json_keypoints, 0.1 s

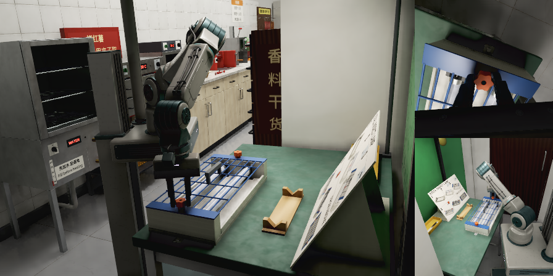R 203 -557 85, 0 -1 -100, -100 -7 0, 29. Base. Camera 360 -1363 485, -9 96 -28, 99 8 -7
{"arm": {"points": [202.3, -555.9, 205.2, 226.8, -555.1, 85.2, 178.4, -558.7, 85.1]}, "base": [0.0, 0.0, 0.000]}

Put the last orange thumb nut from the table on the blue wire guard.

{"arm": {"points": [201.6, -555.4, 204.8, 229.6, -546.6, 84.9, 174.7, -565.7, 84.8]}, "base": [0.0, -0.1, 0.000]}
